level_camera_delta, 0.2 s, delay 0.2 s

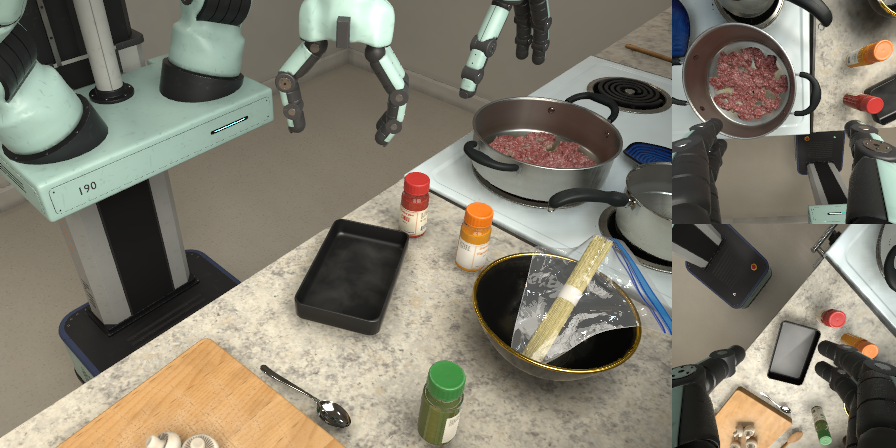R 12 381 688, -2 100 0, 99 2 -11, 94, tips 0 -63 177, 15 54 178, -15 54 178. L 263 379 864, 0 100 0, -70 0 -72, 152, tips 0 92 177, 15 -91 178, -15 -91 178. Camera 597, 0 63 78, 100 -1 0

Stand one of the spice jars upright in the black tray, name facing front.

R583559529500553498486t500507500i500494500m500494500 L500500500500500500500
